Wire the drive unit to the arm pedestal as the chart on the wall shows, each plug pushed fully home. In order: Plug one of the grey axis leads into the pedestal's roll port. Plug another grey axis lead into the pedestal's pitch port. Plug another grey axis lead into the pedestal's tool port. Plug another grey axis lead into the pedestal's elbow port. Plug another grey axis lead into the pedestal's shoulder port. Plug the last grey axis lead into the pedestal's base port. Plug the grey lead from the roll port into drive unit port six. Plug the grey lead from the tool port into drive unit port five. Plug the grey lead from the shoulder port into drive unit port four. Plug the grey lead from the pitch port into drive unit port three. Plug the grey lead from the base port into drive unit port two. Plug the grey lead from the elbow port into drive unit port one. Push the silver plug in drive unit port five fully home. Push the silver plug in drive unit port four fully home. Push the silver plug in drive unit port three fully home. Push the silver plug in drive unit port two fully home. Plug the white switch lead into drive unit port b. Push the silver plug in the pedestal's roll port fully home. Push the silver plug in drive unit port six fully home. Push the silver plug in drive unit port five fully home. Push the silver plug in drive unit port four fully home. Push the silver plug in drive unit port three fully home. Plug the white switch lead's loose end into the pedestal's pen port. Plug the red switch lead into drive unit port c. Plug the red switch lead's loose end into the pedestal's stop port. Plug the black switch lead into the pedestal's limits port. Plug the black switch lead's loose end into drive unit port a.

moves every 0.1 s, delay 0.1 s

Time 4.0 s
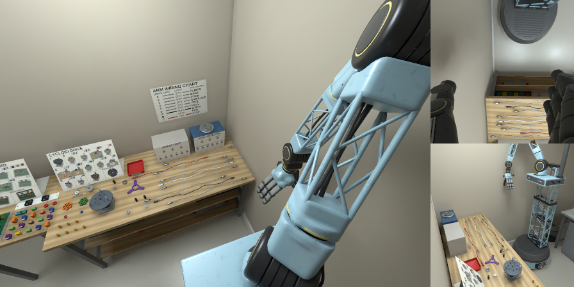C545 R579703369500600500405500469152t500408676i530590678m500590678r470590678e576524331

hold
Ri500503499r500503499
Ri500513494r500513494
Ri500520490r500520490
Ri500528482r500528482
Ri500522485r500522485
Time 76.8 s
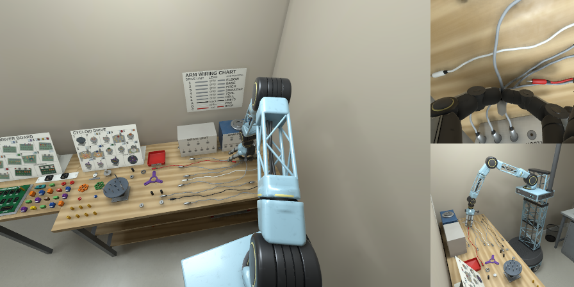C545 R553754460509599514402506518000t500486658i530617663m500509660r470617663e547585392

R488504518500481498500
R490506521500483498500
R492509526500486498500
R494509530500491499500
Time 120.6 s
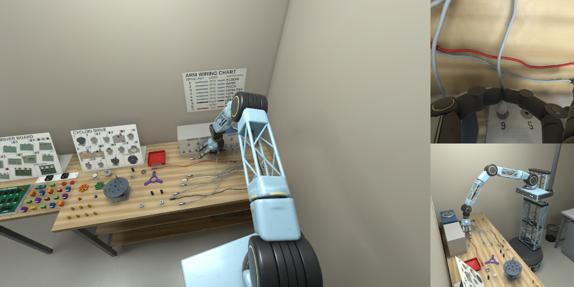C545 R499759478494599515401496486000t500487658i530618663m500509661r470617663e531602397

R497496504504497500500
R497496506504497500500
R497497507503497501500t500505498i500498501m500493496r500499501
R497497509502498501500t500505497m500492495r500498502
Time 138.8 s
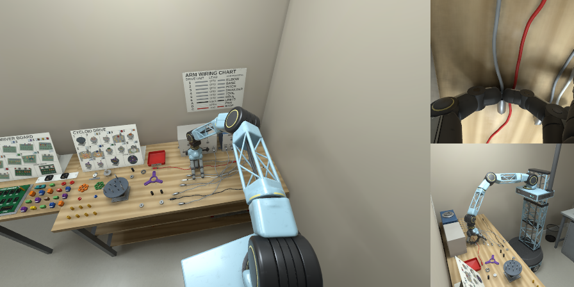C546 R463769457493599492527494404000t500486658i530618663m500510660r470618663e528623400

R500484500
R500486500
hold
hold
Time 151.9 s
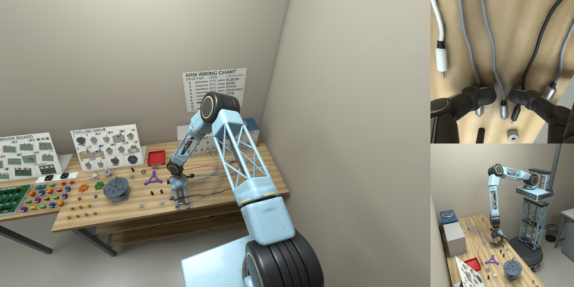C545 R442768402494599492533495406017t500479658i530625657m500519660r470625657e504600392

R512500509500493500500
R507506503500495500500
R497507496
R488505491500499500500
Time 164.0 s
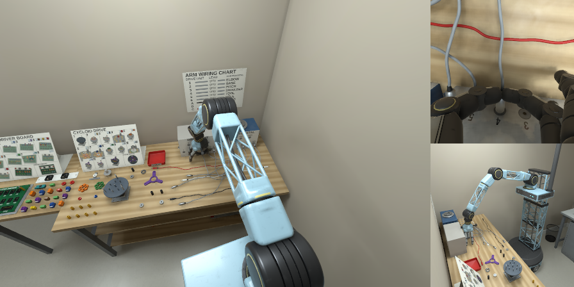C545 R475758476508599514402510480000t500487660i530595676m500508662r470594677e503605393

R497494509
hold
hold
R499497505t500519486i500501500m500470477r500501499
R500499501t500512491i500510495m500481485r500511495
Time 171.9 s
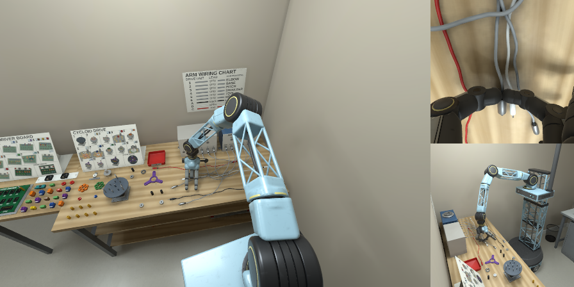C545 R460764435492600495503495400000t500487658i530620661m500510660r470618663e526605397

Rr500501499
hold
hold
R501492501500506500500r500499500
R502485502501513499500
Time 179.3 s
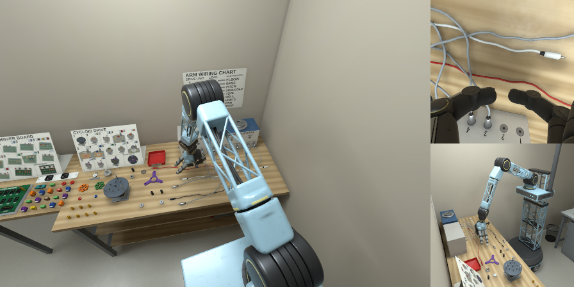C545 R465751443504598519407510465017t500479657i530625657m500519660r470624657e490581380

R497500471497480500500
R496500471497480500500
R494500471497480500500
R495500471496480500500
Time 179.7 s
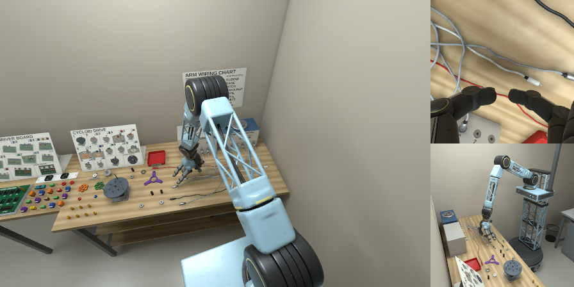C545 R463751433499599516419509443017t500479657i530625657m500519660r470624657e493578380

R496500471496480501500
R496499471497480501500
R495499471497480501500
R494500471497480500500
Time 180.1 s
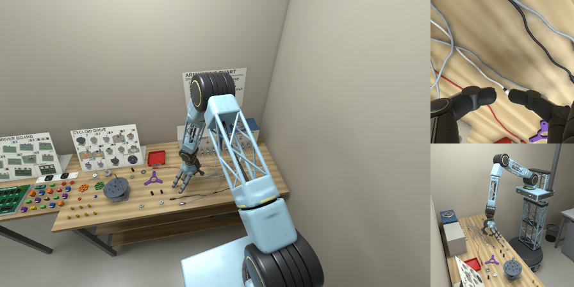C545 R461751419494599511441505419017t500479657i530625657m500519660r470624657e498575380

R495501472497481500500
R494501472497481500500
R495502471496480500500
R495503471496480500500
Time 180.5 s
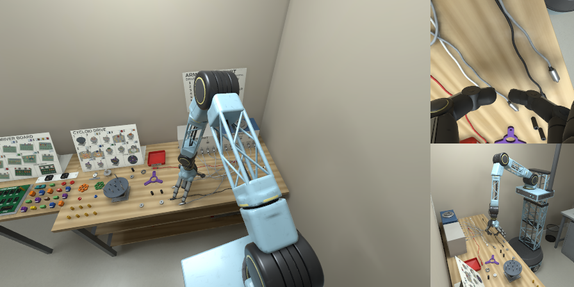C545 R459751409493600506462503407017t500479657i530625657m500519660r470624657e500574381

R495504472497480500500
R494505472497480500500
R494507472497480501500
R496510474497481501500
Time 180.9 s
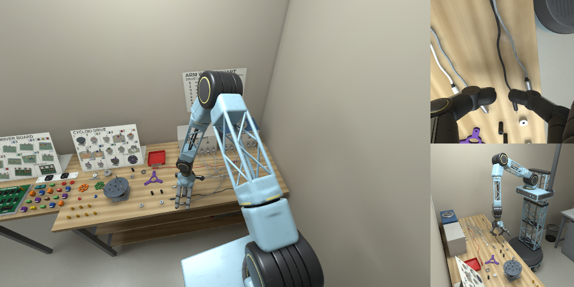C545 R456753396492600499494498400017t500479657i530625657m500519660r470624657e504576383

R496514475497482500500
R496520477497486500500
R496521481498491500500
R499520485
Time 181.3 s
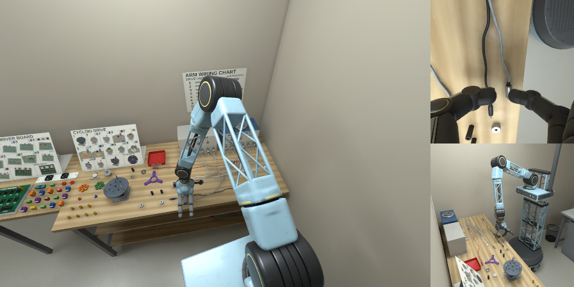C545 R455759387492600494513495401017t500479657i530625657m500519660r470624657e503581385

R499513490
R500507495500500500500
hold
hold
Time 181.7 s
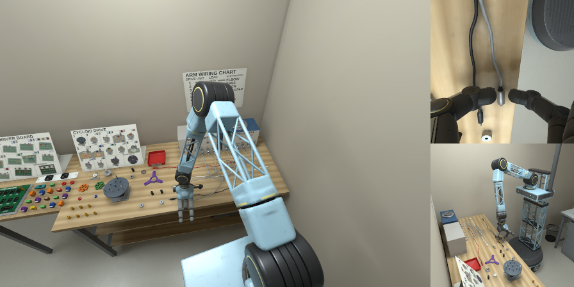C545 R454764384492599493515494401017t500479657i530625657m500519660r470624657e498585385

hold
R501507501500496500500
R502514502500492500500
R499516501
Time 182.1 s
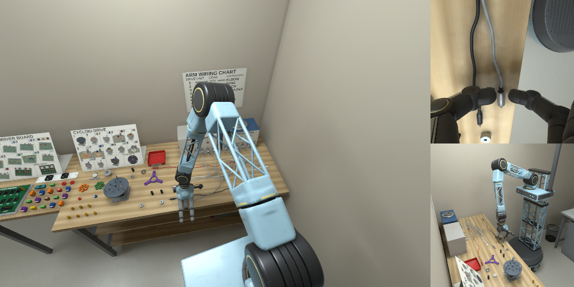C545 R455766384493599493519494402017t500479657i530625657m500519660r470624657e498586385

R496511500
R496506499
hold
R500500500
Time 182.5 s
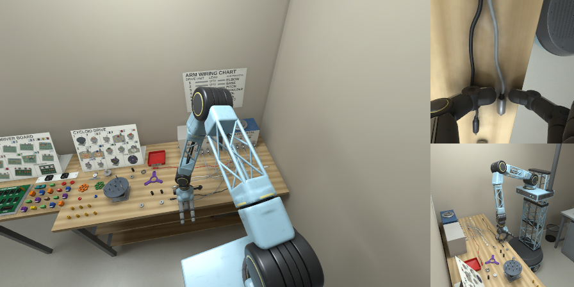C545 R454770384493599493522494403017t500479657i530625657m500519660r470624657e497591387

hold
hold
hold
Rt500502501m500497500
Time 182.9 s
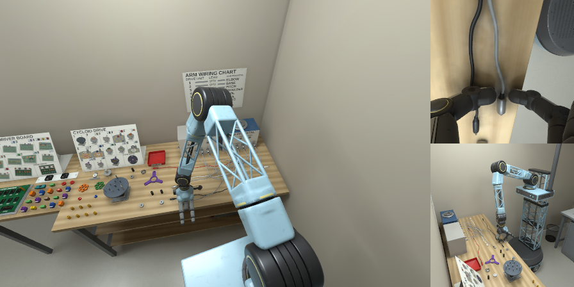C545 R454770384493599493522495403017t500479657i530625657m500519660r470624657e496591386

Rt500504501m500495500
Rt500504500m500495500
Rt500504500m500495500
Rt500504500m500495500
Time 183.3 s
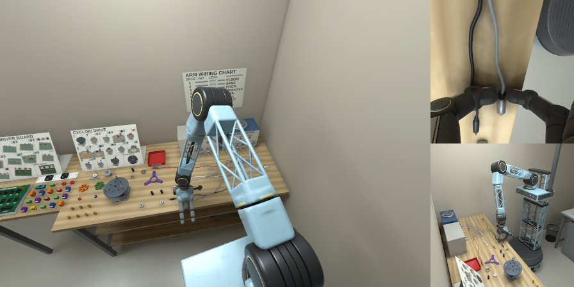C545 R454770384493599493522494403009t500482658i530625657m500515660r470624657e496591386

Rt500504500m500495500
Rt500504500m500495500
Rt500501500m500498500
Rt500504497i500499501m500492496r500498502
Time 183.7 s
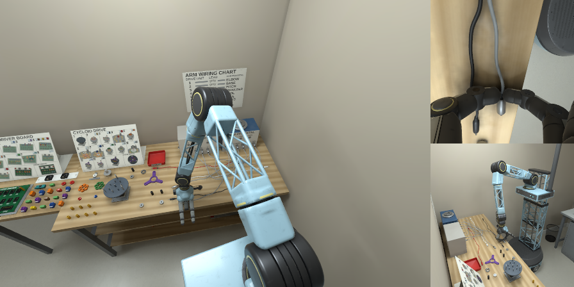C545 R454770384493599493522494403002t500485659i530625657m500511661r470624657e496591386

Rt500510493i500496504m500483489r500494505
Rt500516490i500492507m500475483r500493506
Rt500514491i500491507m500478485r500492506
Rt500512493i500492506m500482488r500492506
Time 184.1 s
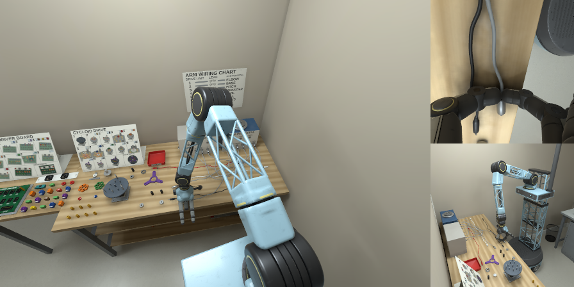C545 R454770384493599493522495403000t500487657i530618663m500508659r470618662e496591386

Rt500509495i500494505m500485492r500492506
Rt500507496i500492505m500489494r500492505
Rt500505497i500493505m500492496r500492505
Rt500503499i500498501m500495498r500493504
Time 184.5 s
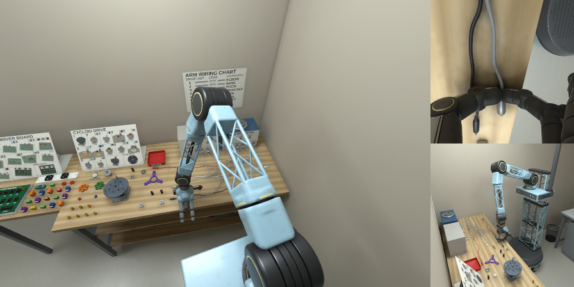C545 R454770384493599493522495403000t500487658i530609669m500508660r470608669e496591386

Ri500500499r500500501
R500500500i500503498r500504498
R500498500i500503498r500506497
R500495500i500504497r500505497
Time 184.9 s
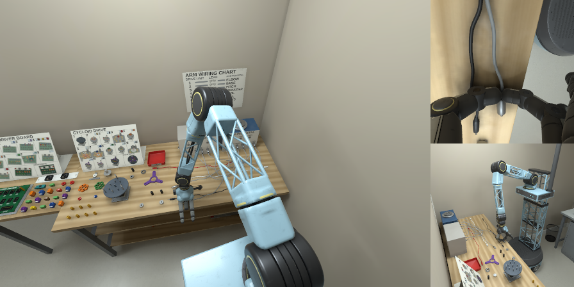C545 R454770384493599493522494403000t500486658i530611668m500509661r470610669e497590386

R500491500i500503498r500504497
R500488500t500504498r500504497
R500485500r500504497
R500486500i500501499r500501499
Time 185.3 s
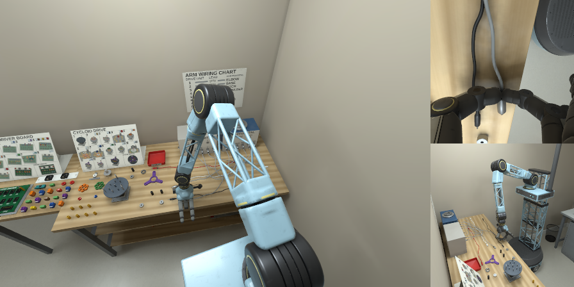C545 R454765384493599493522495403000t500487658i530614666m500509661r470615665e499587386

R500491500r500501499
Ri500501499r500501499
R500500500r500500499
Ri500501499
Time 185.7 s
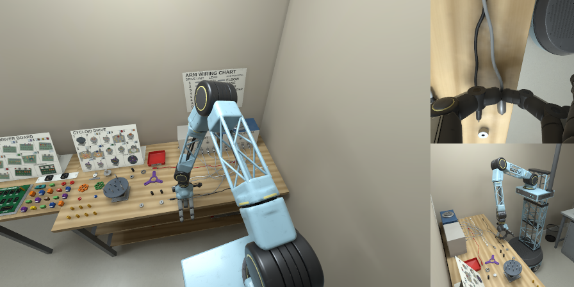C545 R454763384493599493522495403000t500487658i530614665m500509661r470616664e500585386

hold
R501493504500503500500r500501500
R501484510501507500500
R502479517501512500500i500501500r500501500
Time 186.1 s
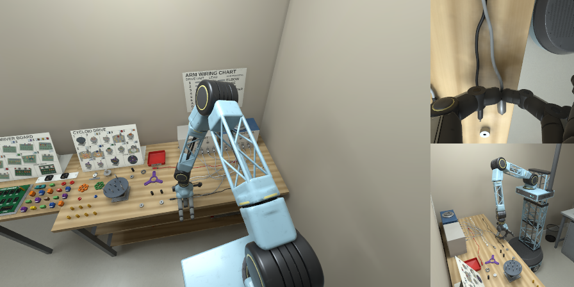C546 R454761385493600493520495402000t500487658i530615664m500509661r470616664e501584386

R502481520502516499500
R502486523502519499500i500501500
R501490524502519499500
R502493526502519499500i500502498r500501499
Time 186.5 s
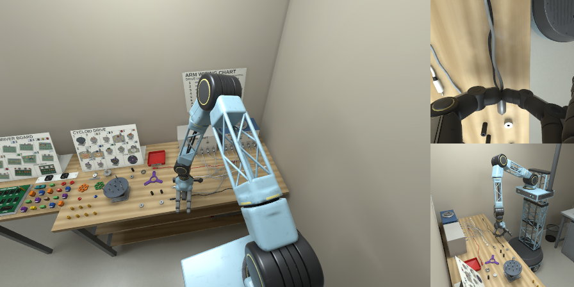C545 R455754395493600498493497400000t500487658i530617664m500509661r470616664e503577383

R503496528502519499500i500503497
R502498527502519499500
R501498527503519499500
R502498527503520499500
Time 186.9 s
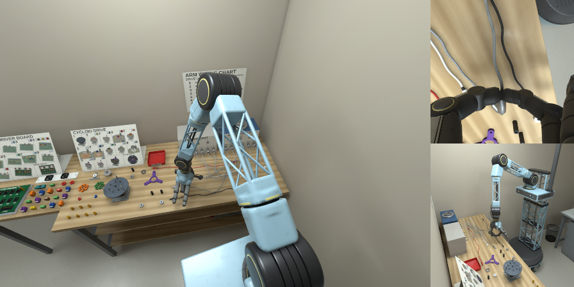C545 R455753406494600502466500406000t500487658i530615665m500509661r470617663e501577382

R502499528503520499500e489500496
R502500527502519499500e490503498
R502500528502519500500e490504498
R502501528503519499500e490504498
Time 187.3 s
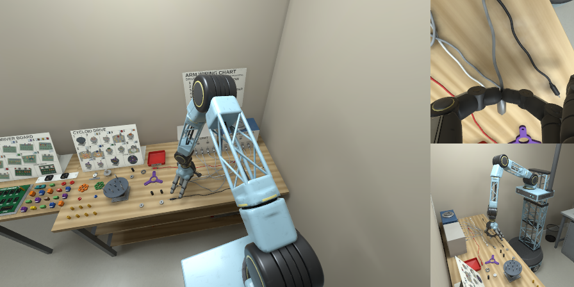C545 R456753416496600506445503417000t500487658i530615665m500509661r470617663e499578382

R502501527503519499500e489507499
R501501527502519499500e489507499
R502501528502519499500e489507499
R501501527503519499500
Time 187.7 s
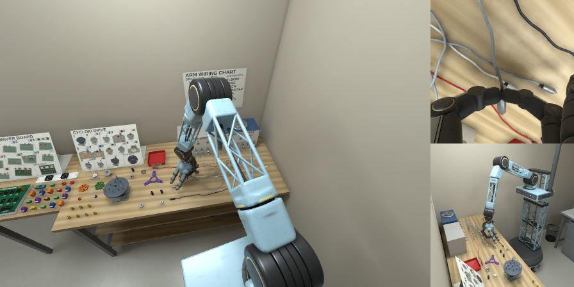C545 R457753429500600510422506438000t500487658i530615665m500509661r470617663e494581382

R501502527503519499500
R500502527503519499500
R501502528502519499500
R500502527502519499500
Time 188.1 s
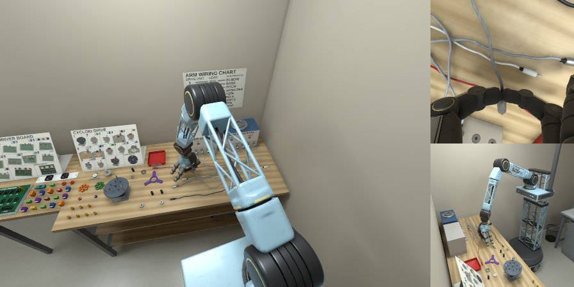C545 R457754440504599513408509461000t500487658i530615665m500509661r470617663e490586382

R500503527502519499500
R498506531502516500500
R498510537502511500500
R496510539
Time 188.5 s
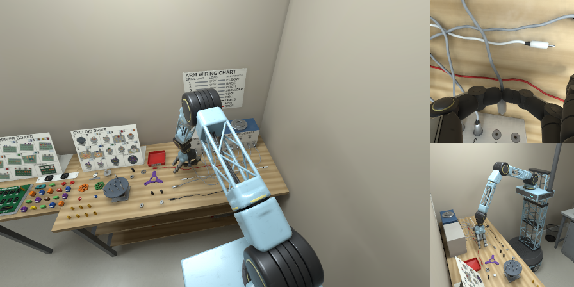C545 R457757453508599513402510483000t500487658i530615665m500509661r470617663e488595384

R495509537501502500500
R495505530
R497503522
R498500513
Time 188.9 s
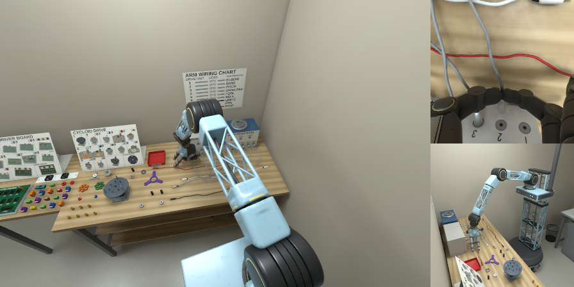C546 R455759465509599513402510485000t500487658i530615665m500509661r470617663e490605388

hold
hold
hold
hold
